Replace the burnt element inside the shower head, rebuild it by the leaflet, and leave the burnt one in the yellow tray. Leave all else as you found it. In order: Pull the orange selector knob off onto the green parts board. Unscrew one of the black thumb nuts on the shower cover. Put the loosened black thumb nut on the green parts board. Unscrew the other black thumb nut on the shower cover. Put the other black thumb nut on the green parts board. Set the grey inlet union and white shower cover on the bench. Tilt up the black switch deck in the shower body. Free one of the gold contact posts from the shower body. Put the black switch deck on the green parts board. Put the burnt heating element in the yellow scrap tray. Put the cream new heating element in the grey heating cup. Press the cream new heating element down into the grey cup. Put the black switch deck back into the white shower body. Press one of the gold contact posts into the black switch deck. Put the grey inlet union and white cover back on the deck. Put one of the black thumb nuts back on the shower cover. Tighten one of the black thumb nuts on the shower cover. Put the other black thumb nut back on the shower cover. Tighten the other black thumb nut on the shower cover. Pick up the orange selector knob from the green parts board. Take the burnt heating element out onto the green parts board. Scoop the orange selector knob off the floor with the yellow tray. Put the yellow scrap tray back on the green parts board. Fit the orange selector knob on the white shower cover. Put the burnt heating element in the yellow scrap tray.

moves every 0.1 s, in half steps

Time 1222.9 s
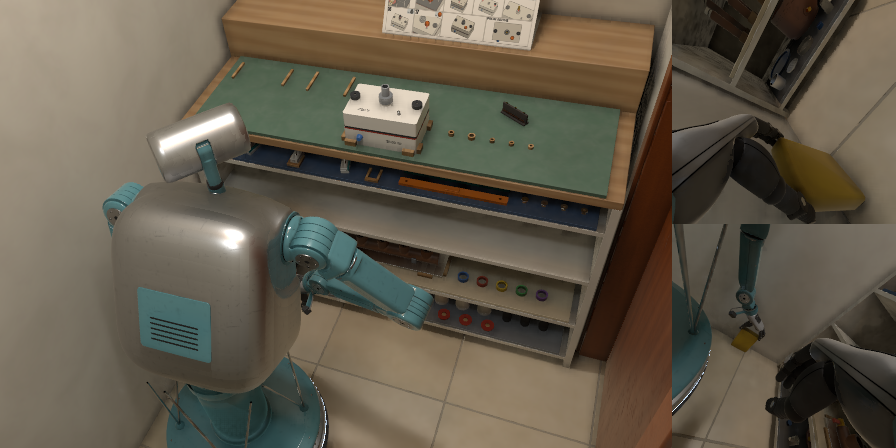C548 R432894527493600505422491562026t515526625i521567625m504567625e512828471 L335962558477596513465504407096t513507624i521394624m505396627e339848509

hold
hold
hold
hold
hold
hold
hold
hold
Li502511503m499515501
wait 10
L498502499
L497502496502500501500
hold
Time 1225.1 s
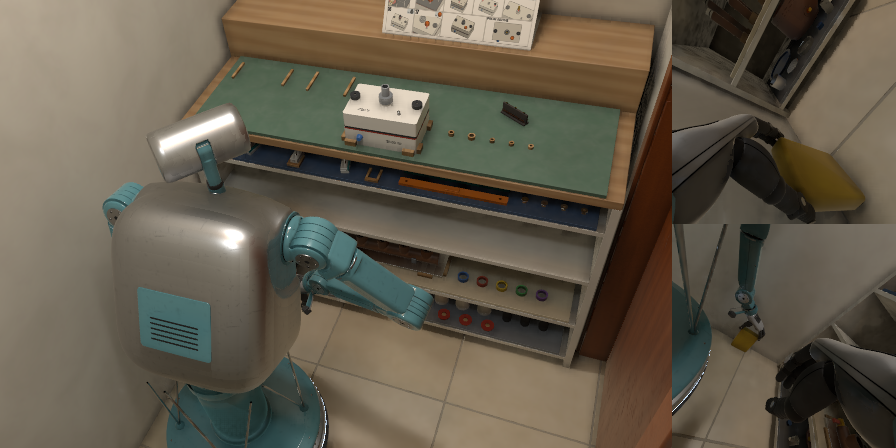C548 R432894527493600505422491562026t515526625i521567625m504567625e512828471 L335962557477596514465505407096t513507624i522394624m505396627e339848509

L497502496502500501500
L498500499502500501500
L498502499
L499502497
L499502497500500500500
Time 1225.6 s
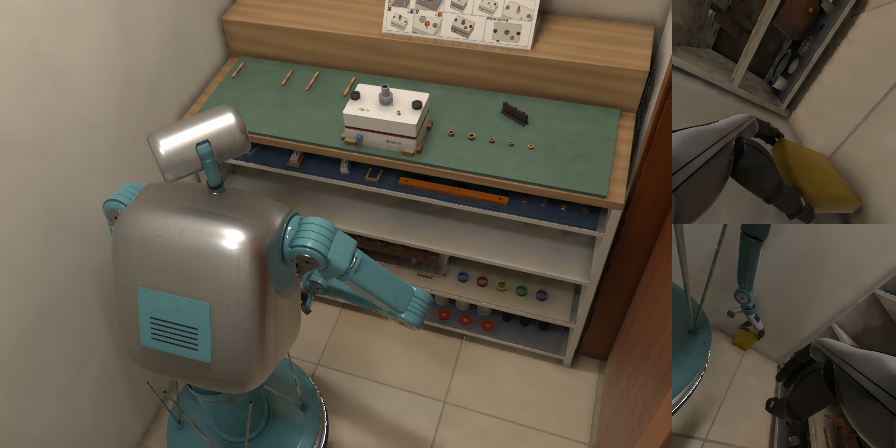C548 R432894527493600505422491562026t515526625i521567625m504567625e512828471 L335962557477596515465506407096t512507624i522394624m504396627e339848510

L499502497
hold
hold
hold
hold
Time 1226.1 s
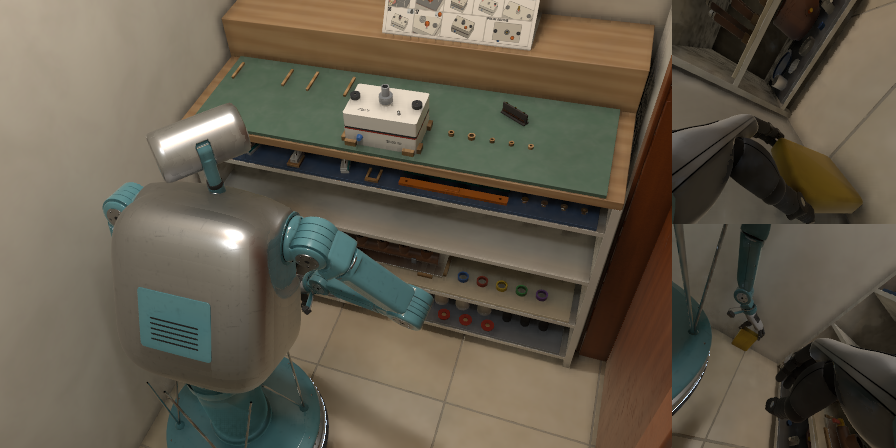C548 R432894527493600505422491562026t515526625i521567625m504567625e512828471 L335962557478596515465506407096t512507624i522394624m504396627e339848510

hold
hold
hold
hold
Lt501479503i500511502
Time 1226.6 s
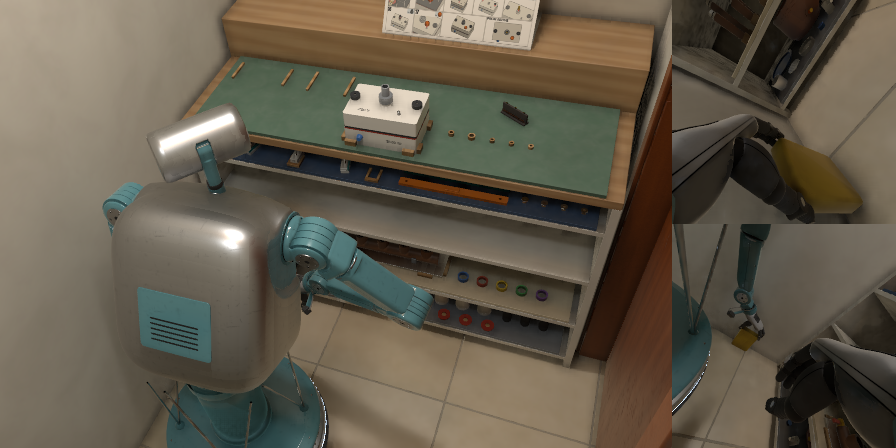C548 R432894527493600505422491562026t515526625i521567625m504567625e512828471 L335962557478596515465506407096t512507624i522394624m504396627e339848510

hold
hold
hold
hold
hold
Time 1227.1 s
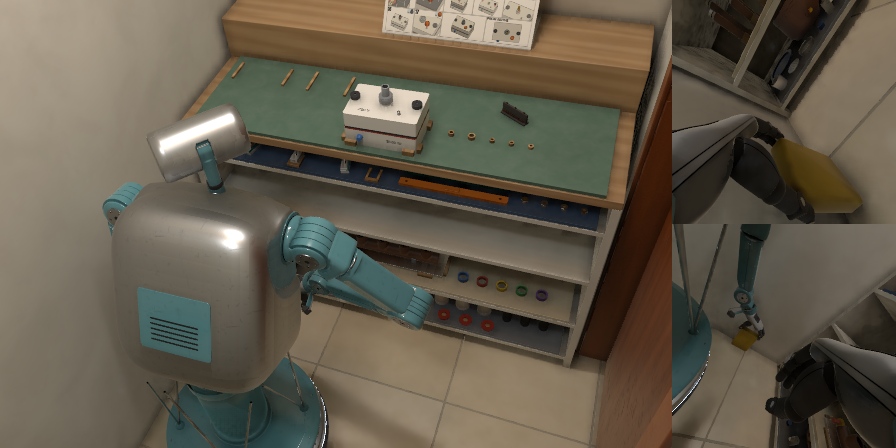C548 R432894527493600505422491562026t515526625i521567625m504567625e512828471 L335962557477596515465506407096t512507624i522395623m504396627e339848510

hold
hold
hold
hold
hold
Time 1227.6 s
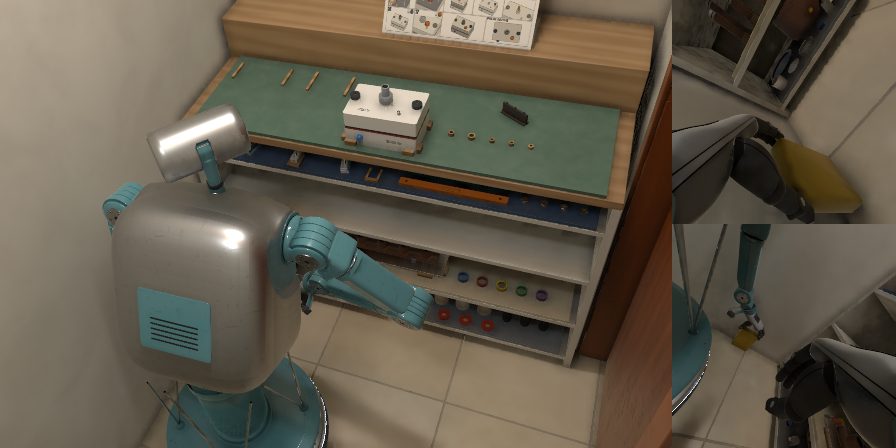C548 R432894527493600505422491562026t515526625i521567625m504567625e512828471 L335962557477596515465506407096t512507624i522395623m504396627e339848510

hold
hold
Lt502479503i500511503
hold
hold
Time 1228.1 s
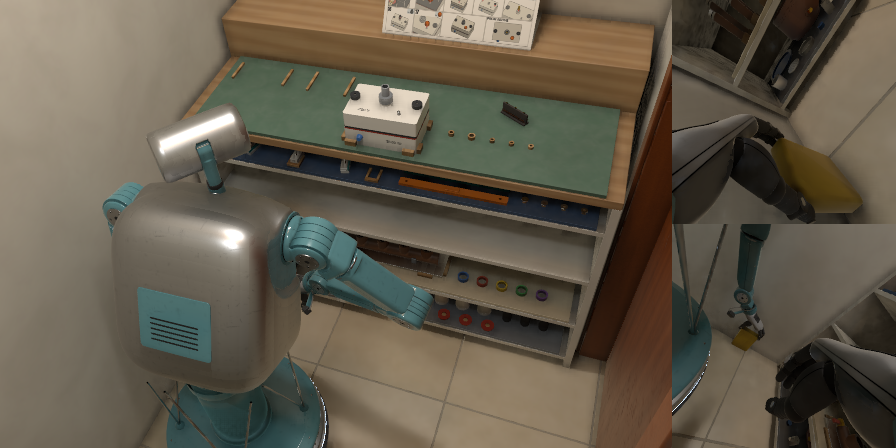C548 R432894527493600505422491562026t515526625i521567625m504567625e512828471 L335962557477596515465506407096t513507624i522395623m504396627e339848510

hold
hold
hold
L499500497
hold
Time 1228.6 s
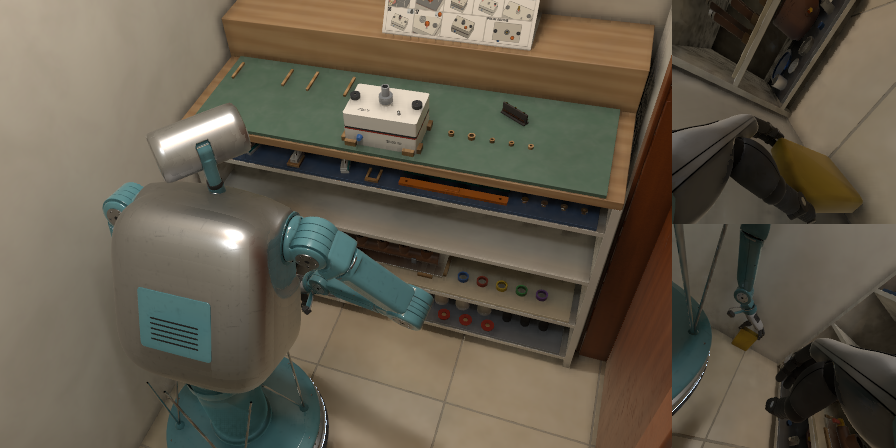C548 R432894527493600505422491562026t515526625i521567625m504567625e512828471 L335962557477596515465506407096t514507624i522395623m504396627e339848510

L498502499502500501500
L496502500
L495500502
hold
L497500501501500503500
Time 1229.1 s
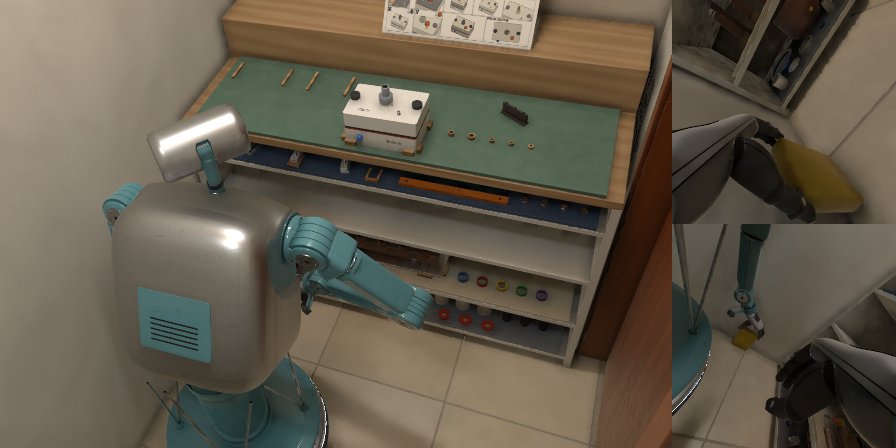C548 R432894527493600505422491562026t515526625i521567625m504567625e512828471 L334962557477596515465506407096t514507624i522395623m504396627e339848510

L496500500
L496500500
hold
L497502501t499479503
hold
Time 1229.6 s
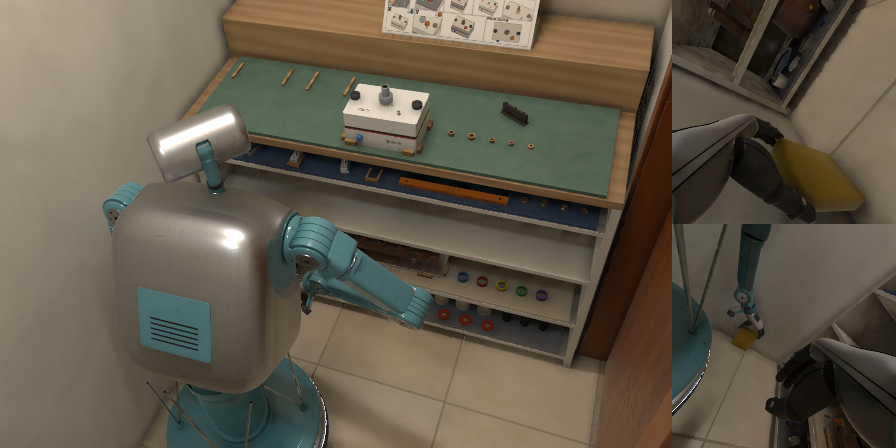C548 R432894527493600505422491562026t515526625i521567625m504567625e512828471 L333962557476596515465506407096t514507624i521395623m504396627e339848511

hold
hold
hold
hold
hold
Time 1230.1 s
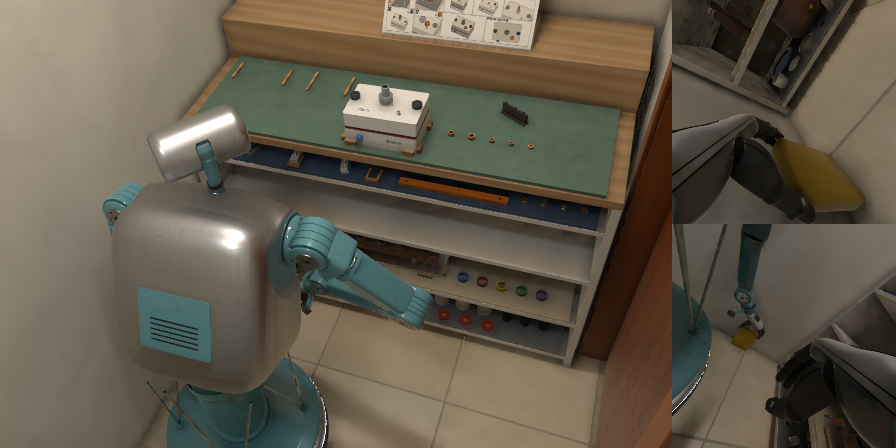C548 R432894527493600505422491562026t515526625i521567625m504567625e512828471 L333962558476596515465506407096t513507624i521395623m504396627e339848511

hold
hold
hold
hold
hold
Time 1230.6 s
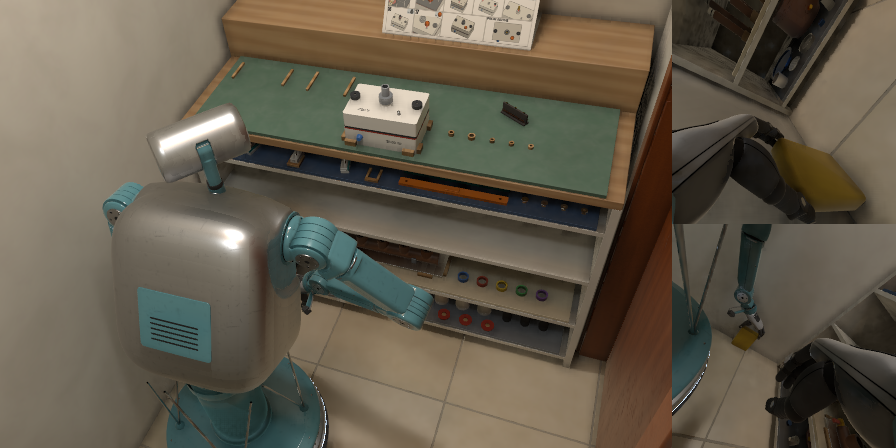C548 R432894527493600505422491562026t515526625i521567625m504567625e512828471 L333962558476596515465506407096t513507624i521395623m504396627e339848511

L498498499502502501500
hold
L498496499
hold
L501496498
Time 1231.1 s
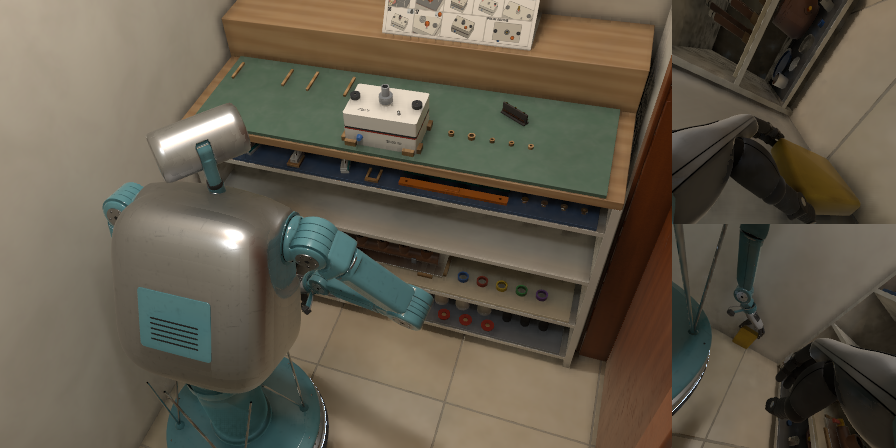C548 R432894527493600505422491562026t515526625i521567625m504567625e512828471 L333961557476596516464506407096t513507624i522396624m504396627e338848510

Lt499478503
hold
hold
hold
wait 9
Le490500502
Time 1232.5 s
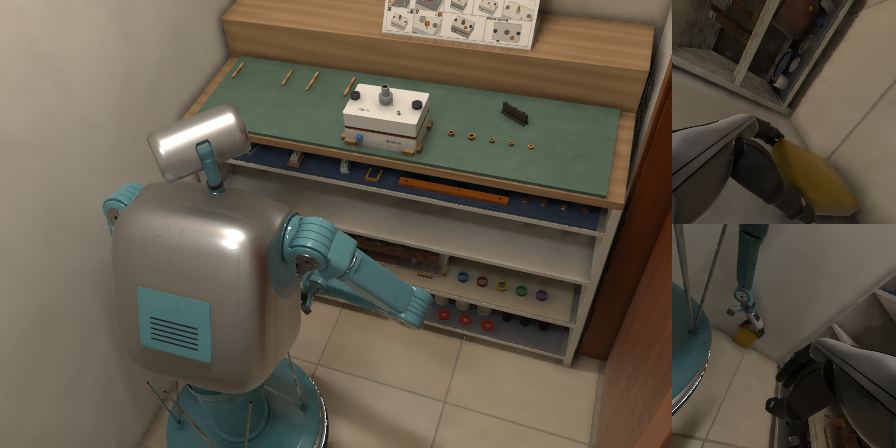C548 R432894527493600505422491562026t515526625i521567625m504567625e512828471 L333961557476596516464507407096t513507624i522396624m504396627e338848509

hold
Le483498503
hold
Le479498506
hold
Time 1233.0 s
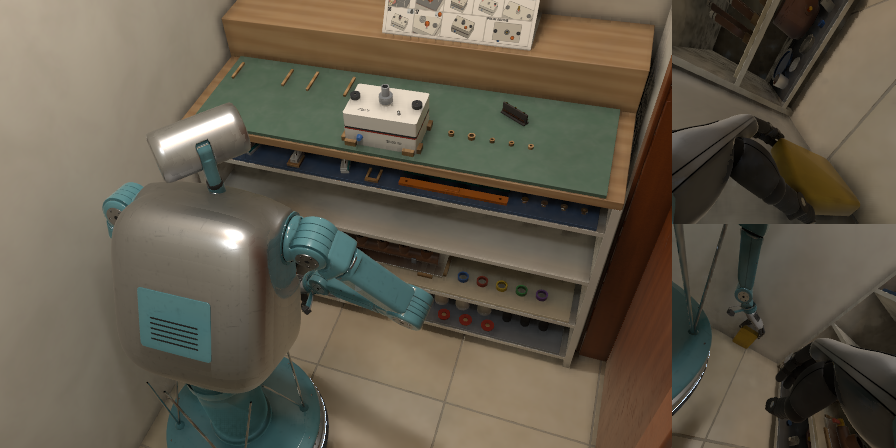C548 R432894527493600505422491562026t515526625i521567625m504567625e512828471 L333961557476596516464507407096t513507624i522396624m504396627e335847510

Le480498508
hold
Le483498512
hold
Le482498514
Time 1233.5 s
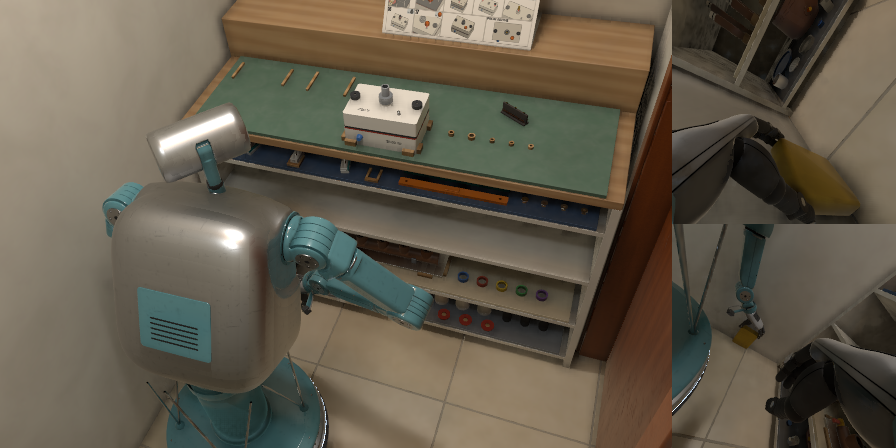C548 R432894527493600505422491562026t515526625i521567625m504567625e512828471 L333961557476596516464506407096t513507624i522396624m504396627e331847512

Le483498516
Le485498517
Le488498516
Le489498517
L504496500
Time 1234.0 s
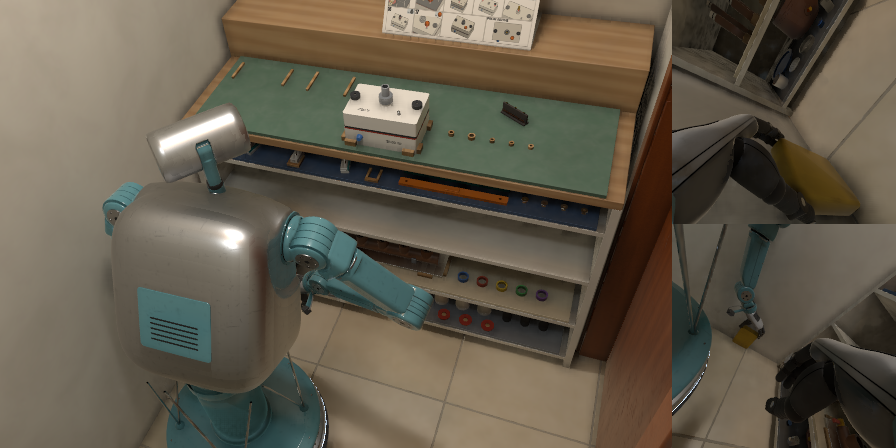C548 R432894527493600505422491562026t515526625i521567625m504567625e512828471 L333961557476596516464507407096t513507624i522396624m504396627e327846516

L507492499501500503500
L510490498502500505500
L511488496501500507500
L512484497501500507500
L513482495501500507500e485494475
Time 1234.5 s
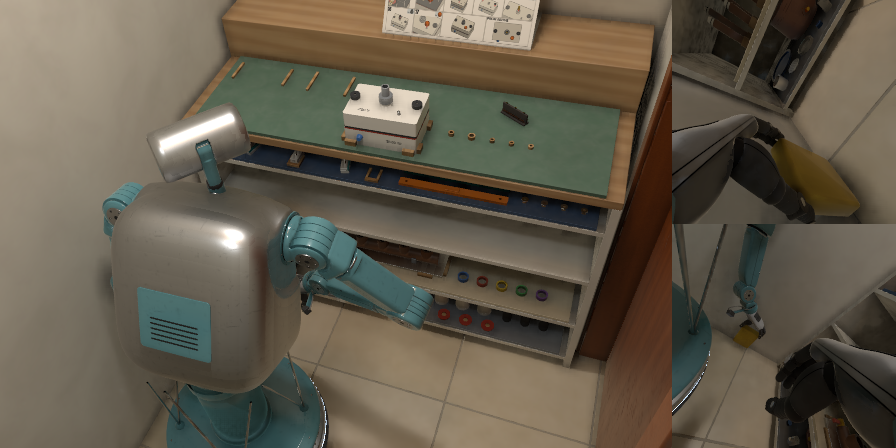C548 R432894527493600505422491562026t515526625i521567625m504567625e512828471 L335958557472594517464506407096t512507624i522396624m504396627e325845512

L513480495503500508500i499511502m501515500
L512480495503500508500
L512482493503500508500
L514480494503500508500
L513480495504500506500
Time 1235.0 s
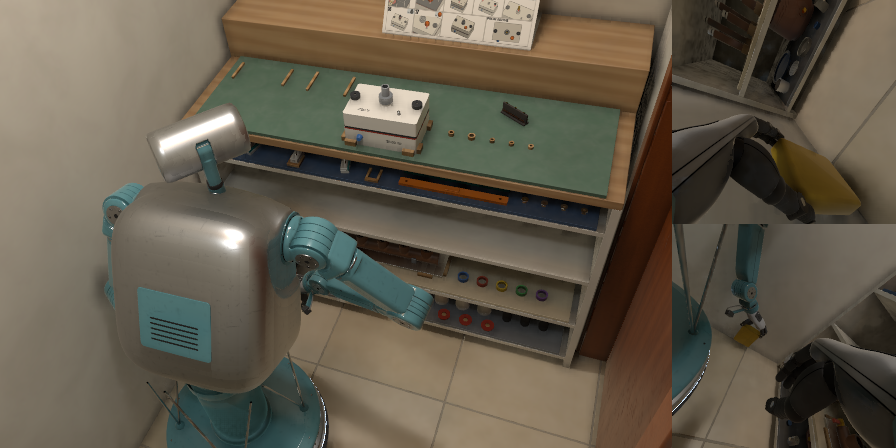C548 R432894527493600505422491562026t515526625i521567625m504567625e512828471 L338953555465592518464505407096t512507624i521396624m505396627e323843505

L513480495504500506500
L513480495503500508500
L512478495503500508500
L512478497504500506500
L512480497504500506500
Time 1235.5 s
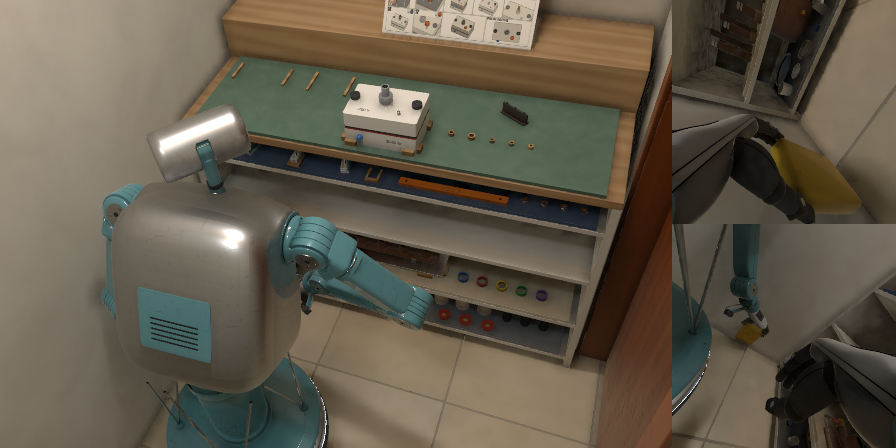C548 R432894527493600505422491562026t515526625i521567625m504567625e512828471 L341948554460589521463505407096t512507624i521396624m505396627e323842499

L512480497503500508500
L511480496503500508500
L510480498504500506500
L508482497504500506500
L508482497504500506500
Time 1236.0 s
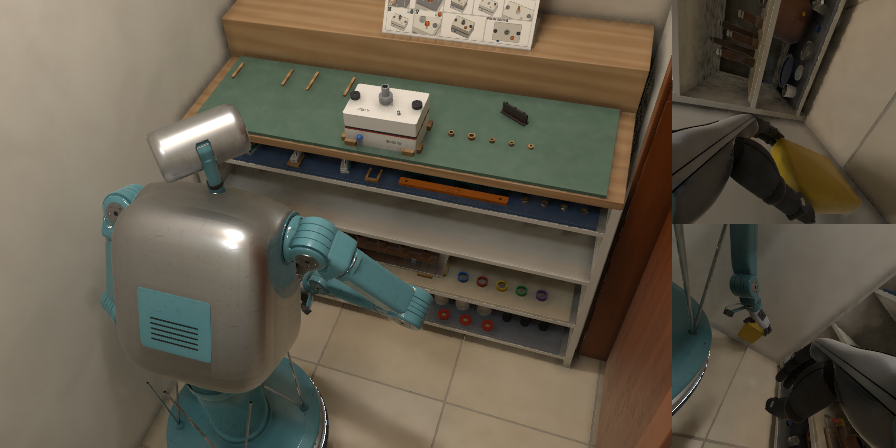C548 R432894527493600505422491562026t515526625i521567625m504567625e512828471 L344943554454586523463505407096t512507624i521396624m505396627e324841495

L510480498502500505500t501478503
L510478498501500507500
L508480497503500508500
L511482496504500506500e498498495
L511480496504500506500
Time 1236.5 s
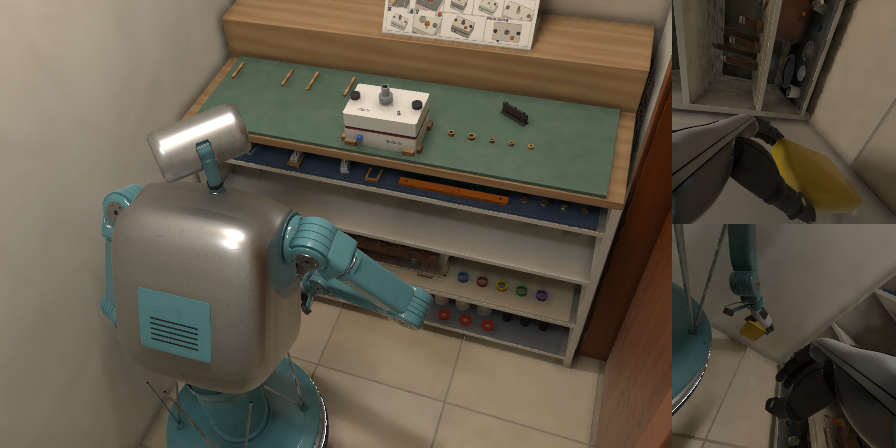C548 R432894527493600505422491562026t515526625i521567625m504567625e512828471 L346937553449583525463505407096t514507624i521396623m505396627e325840492

L511480496504500506500e496498500
L511482496502500505500
L508484497502500505500
L508488497502500505500
L504492500
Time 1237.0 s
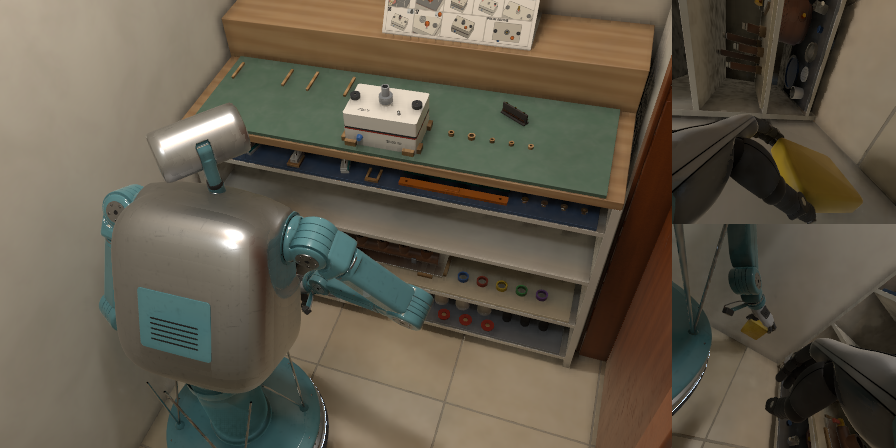C548 R432894527493600505422491562026t515526625i521567625m504567625e512828471 L348933552445580526463505407096t514507624i521396623m505396627e325840491

hold
hold
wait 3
Lt499479503
hold
hold
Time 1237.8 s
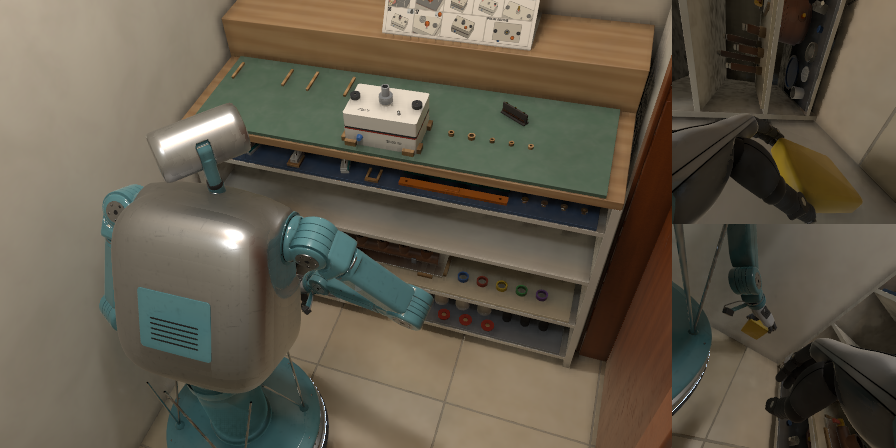C548 R432894527493600505422491562026t515526625i521567625m504567625e512828471 L348933552445579527462505407096t513507624i521396623m505396627e325840491

B499499500
B495493500
B489483499
B483473499
L501498498 B477465499
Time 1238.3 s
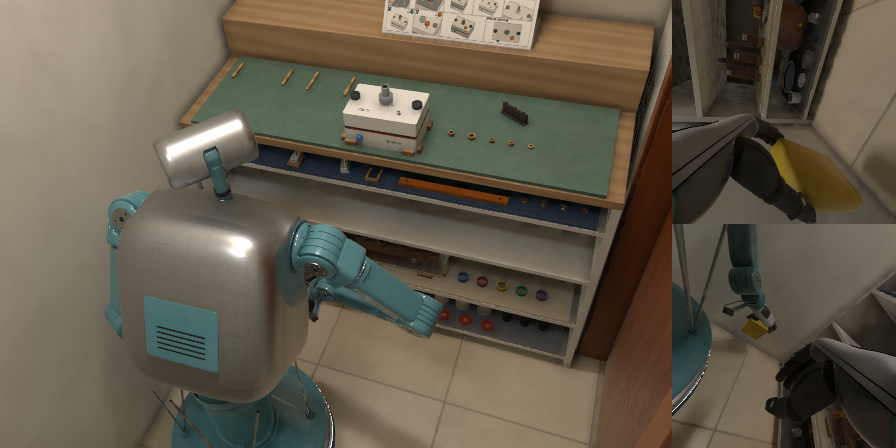C548 R438894519493600505422491562026t515526625i521567625m504567625e517828465 L355933545445579527462505408096t513508624i521396624m505396627e330840485

B472458499
Lt498478503i500510503 B468451498
B466447498
B464446498
B464446498
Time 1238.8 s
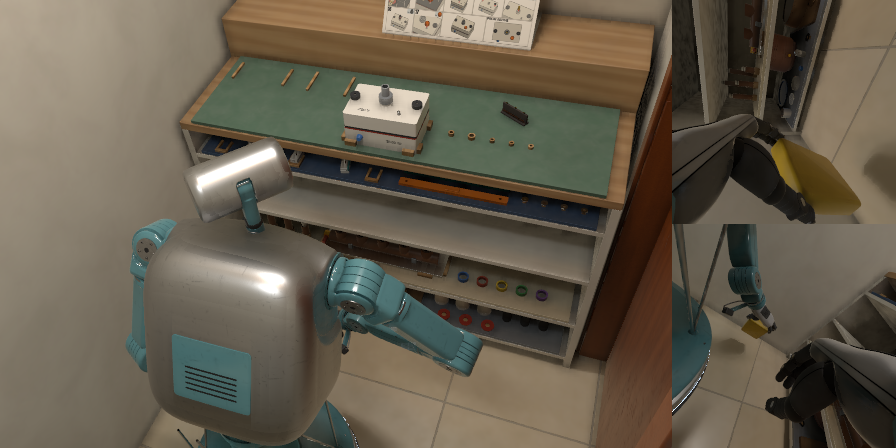C548 R459894493493600505423491563026t515526625i521567625m504567625e536828439 L376933519445579527462505408096t512507624i522396624m505396627e349840460

B465447498
B468450498
B471456498
B475463499
B480470499
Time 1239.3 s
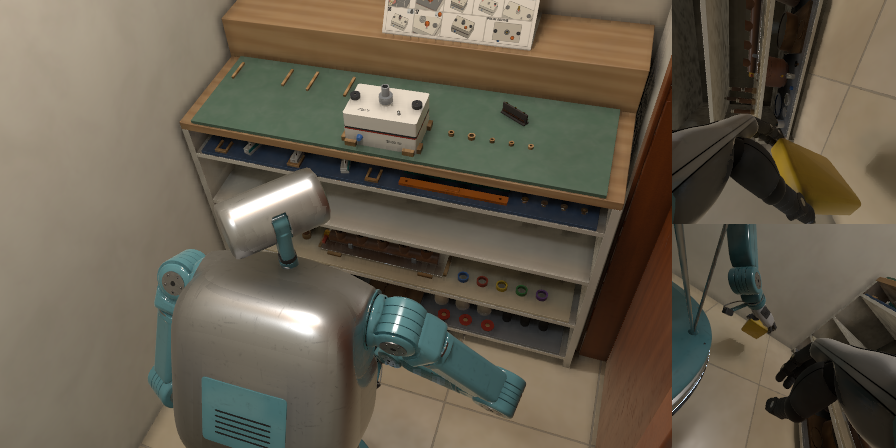C548 R477894469493600505423491563026t515526625i521567625m504567625e555828414 L394932496445579528461505408096t512507624i522396624m505396627e368840436

B487479499
B493489500
hold
hold
hold
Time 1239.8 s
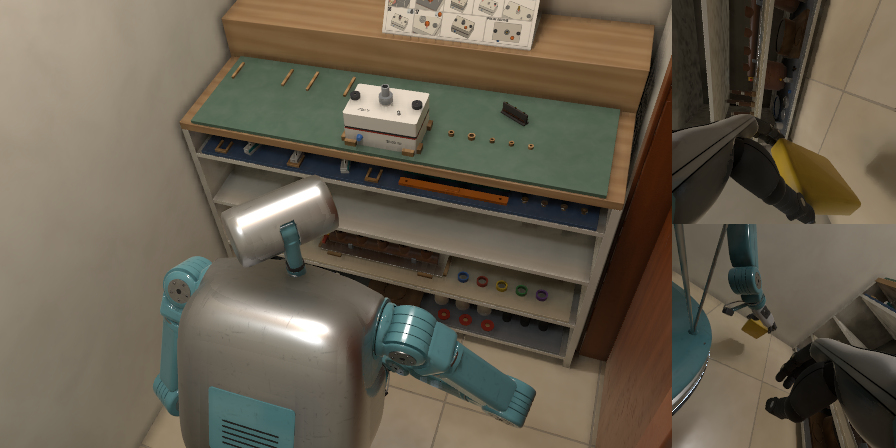C548 R480894466493600505423491563026t515526625i521567625m504567625e559828408 L397933492445579527461505408096t512507624i522396624m505396627e372840430

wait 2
R500498500 L500498500t501478503m499514501
R500490500e498492495 L501490503e506492492
R502480501e495482491 L501480503e509482485
R500470500e492472489 L501470503e512472484
R499462502503500499500e492462489 L502462501503500499500e510466483
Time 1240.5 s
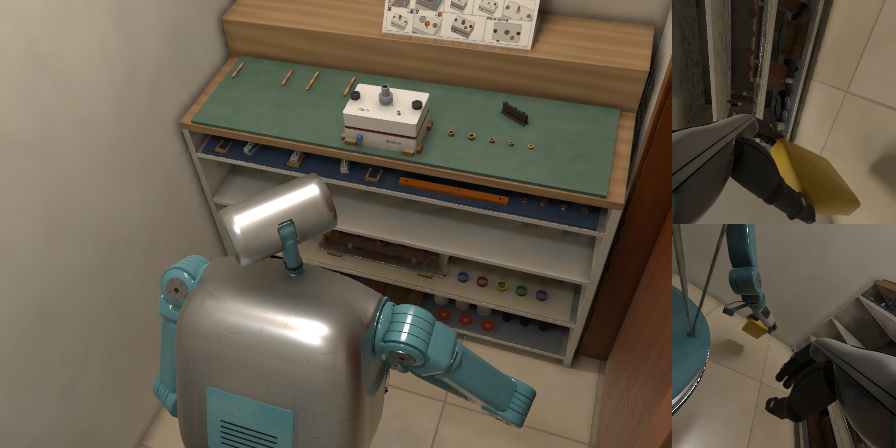C548 R480890466493600505423491563026t515526625i521567625m504567625e559825407 L397929492446579528461505408096t513507624i521395624m504396627e374837428

R499452502e493456490 L500452500e508460479
R500446500e495454491 L500444500e506456474
R500448500e496454494 L501446503e507458477
R500454500e496456494 L502454501e509460482
R500456500e495456496 L500458500e507462486
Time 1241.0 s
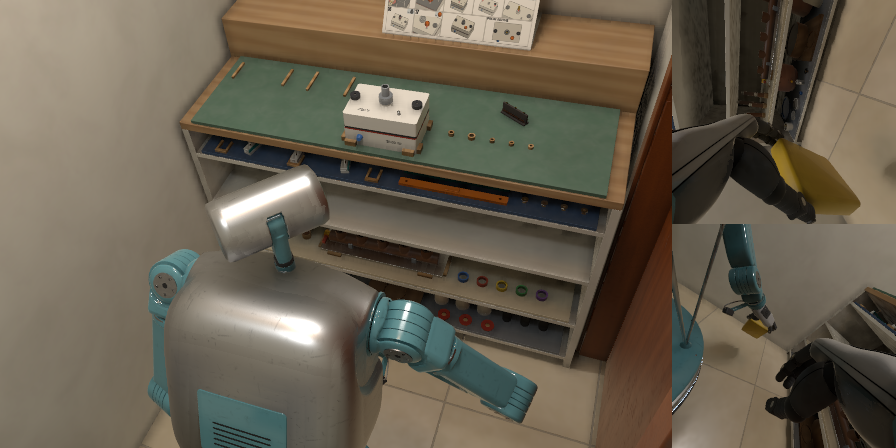C548 R480877466493600506423491563026t515526625i521567625m504567625e557813405 L397916493446579528461506408096t513507624i521395624m504396627e376826423

R500456500e495456496 L500456500e504462486
R500458500e495456496 L500458500e505462489
R500458500e494456495 L501456498t499479503m501515501e506462487
R500458500e494456495 L500458500e506462487
R500456500e495456496 L500456500e506462487
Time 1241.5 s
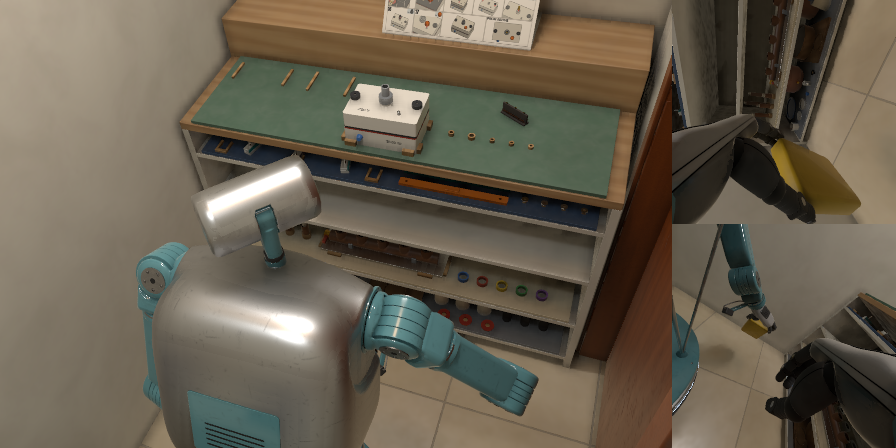C548 R480866466493600507423491563026t515526625i521567625m504567625e556802404 L397905493446579528461506408096t513507624i522396624m504396627e377816419

R500458500e495456496 L500458500e505462489
R500460500e495456496 L500458500e506462492
R500458500e495454496 L500458500e507460490
R500456500e495454496 L501456498e506460487
R500458500e495456496 L499458497e505460489
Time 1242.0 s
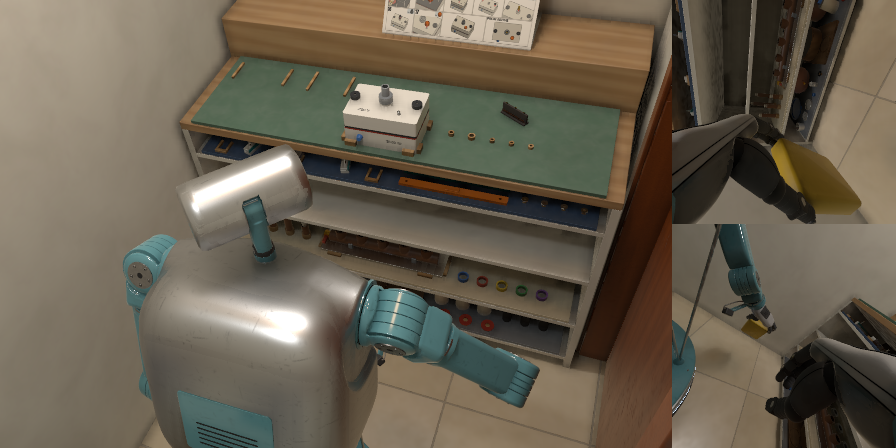C548 R480855466493600506423491563026t515526625i521567625m504567625e555790402 L397893493446579529461506408096t513508624i522396624m505396627e379806417

R500460500e495456496 L498458499e504460491
R498458499e495454496 L500458500e506460492
R500458500e495454497 L501458498e508460493
R500458500e494454495 L501458498e508460493
R500458500e494454495 L498456499e509458491
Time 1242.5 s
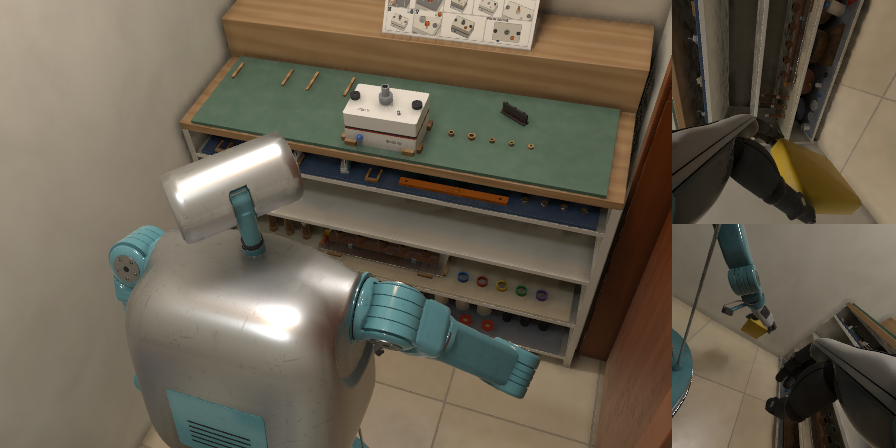C548 R480844466493600506423491563026t515526625i521567625m504567625e553779401 L397883492446579528461506408096t513508624i522396624m505396627e380795415

R501456498e494454495 L498456499e509458491
R501456498497500501500e495454496 L501456498e509458491
R500462500e493456497 L501462498497500501500e511460494
R500470500e490458498 L498470499e513462501
R498480499e493472497 L500480500e511472501
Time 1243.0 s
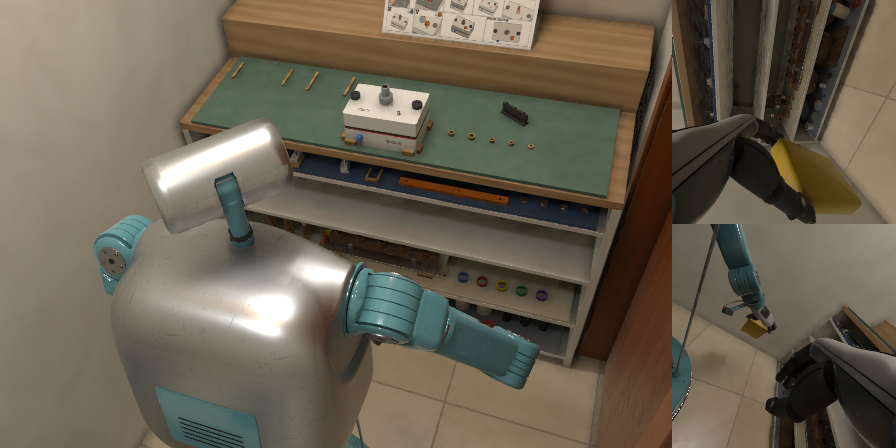C548 R480834466493600505423491563026t515526625i521567625m504567625e552767400 L397873492445579528461505408096t513508624i522396624m505396627e383785413

L501490498
hold
hold
hold
hold
hold
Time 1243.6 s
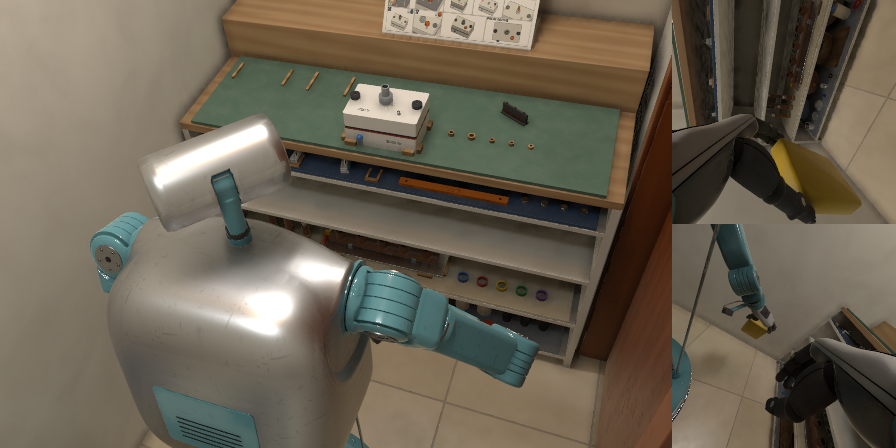C548 R480833465493600505423491563026t515526625i521567625m504567625e551766400 L397872492445579527461505408096t513508624i522396624m505396627e383783413

R506492501 L489490515505506503500
R512482503500502500500 L477482531511512505500e458500518
R516472508 L471476542514514507500e443498526
R519468511502504501500 L472474546514516507500
R524466509502504501500 L472470546516518508500
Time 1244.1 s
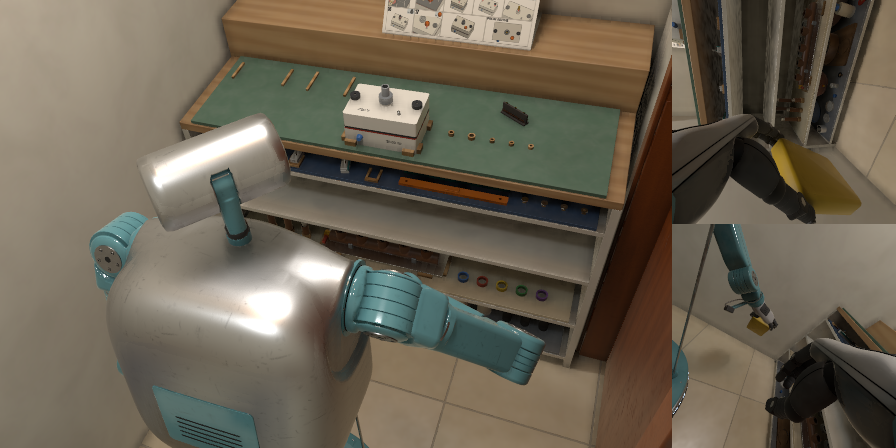C548 R483828467493600506424491564026t515526625i521567625m504567625e554763400 L392867500445574539452511413096t513508624i522396624m505396627e374783417

R526466506500504500500 L471468548518520509500
R525464507500504500500 L471464548517522510500
R524466509501504503500 L472460551517524510500
R524466509501504503500 L476456551517526510500
R524466511500504500500 L479454550517526510500
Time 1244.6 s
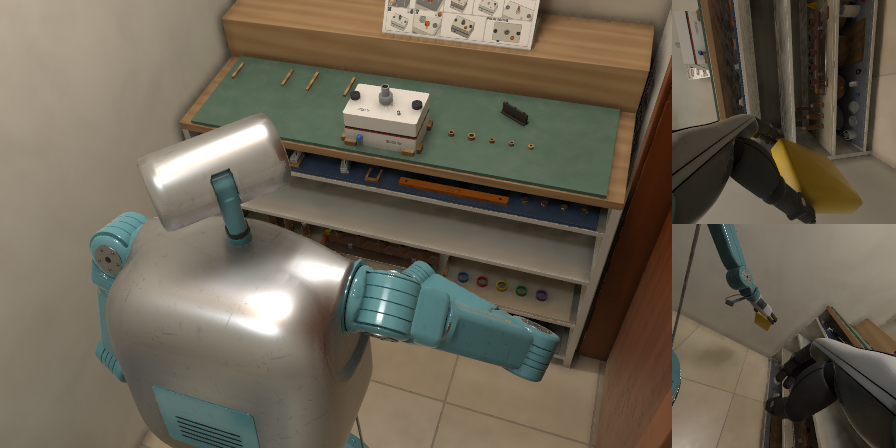C548 R489819469492599507427489567026t515526625i521567625m504567625e559757398 L385857513450562561434519427096t513508624i522396624m505396627e362781423

R523466513500504500500 L483452550517526510500
R524466514502504501500 L486452549517526510500
R526464510 L489452548517526510500
R526462510500504500500 L491452547515528511500
R524462509500504500500 L497452545515528511500
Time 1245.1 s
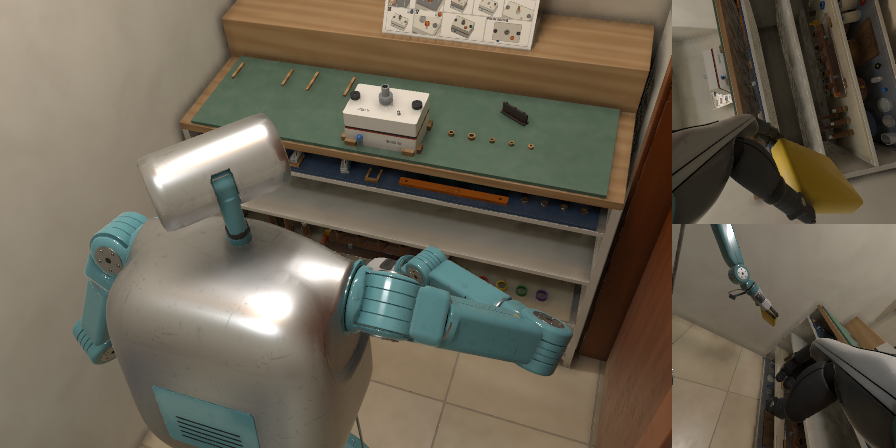C548 R496810472492599508429489569026t515526625i521567625m504567625e563751398 L382844526462547579417521448096t513508624i522396624m505396627e349776432

R524464509502504501500 L500450542515526509500
R524464509502504501500 L505452536514526509500
R525464512 L508454530514526509500
R525464512499504502500 L511452527513524506500e464468543
R525466512499504502500 L516452523511524505500
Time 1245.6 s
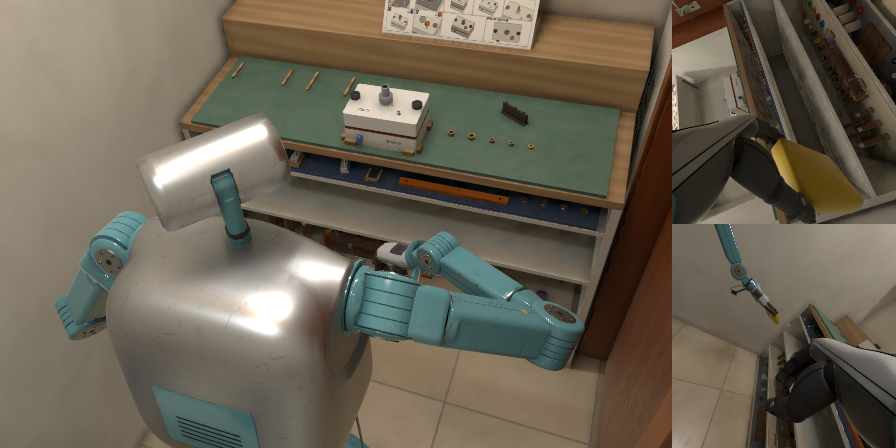C548 R502800475492599509431488572026t515526625i521567625m504567625e567745397 L384831536478534591406519471096t513508624i522396624m505396627e339769442

R526464510502504501500 L522454519510524502500
R527464508502504501500 L527458517511522501500
R525464507502504501500 L534458516510520498500
R523466508500504500500 L541456512511520496500
R517464510500504500500 L546448511511520494500
